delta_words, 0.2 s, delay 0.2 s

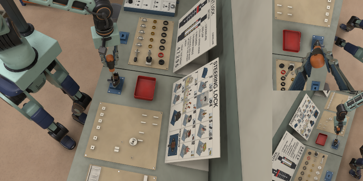R -111 718 544, 0 100 0, -97 0 -23, 31. Base. Camera 1768, 0 87 49, 100 0 0

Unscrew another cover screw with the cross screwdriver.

R right 2 up 1 near 1 cw 54 close 9 B500500500
